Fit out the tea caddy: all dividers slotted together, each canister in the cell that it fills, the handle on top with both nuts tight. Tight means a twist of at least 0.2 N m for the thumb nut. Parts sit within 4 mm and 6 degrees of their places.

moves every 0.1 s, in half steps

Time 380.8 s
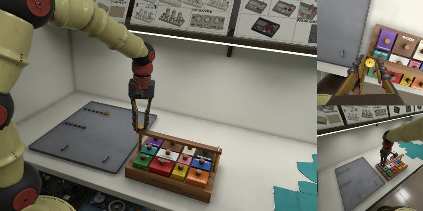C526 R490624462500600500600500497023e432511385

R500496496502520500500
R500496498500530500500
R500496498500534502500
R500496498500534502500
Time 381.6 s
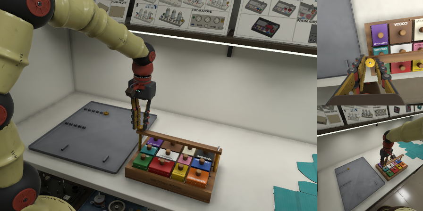C526 R490624462500600501590500456023e433511385

R500498496500534500500
R500498496500534500500
R500496498500532500500
R500496498500532500500
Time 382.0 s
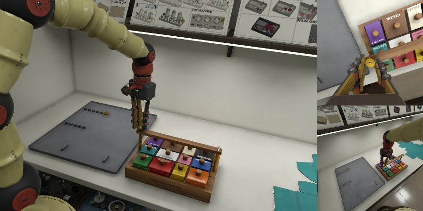C526 R490624462500600501577500436023e433511385

R500496498500534500500
R500496496502534500500
R500496496502534500500
R500496496500532500500
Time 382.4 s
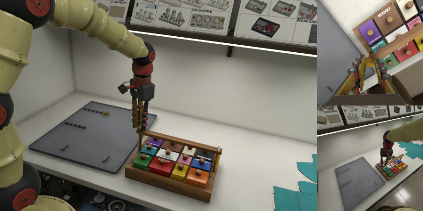C526 R490624462500600501560501420023e433511385

R500496498500532500500
R500496498500526500500
hold
R500496498500504500500
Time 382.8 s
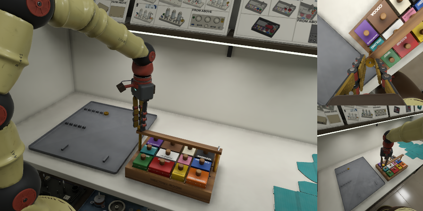C526 R490624462500600501547501412023e433511385

hold
hold
R500496496500518500500
R500496496502546500500
R500498496502570500500
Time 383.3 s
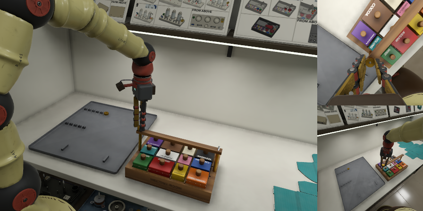C526 R490624462500600501529501404023e433511385

R500498496500580500500
R500498496500580502500
R500498496500580502500
R498496496500580500500
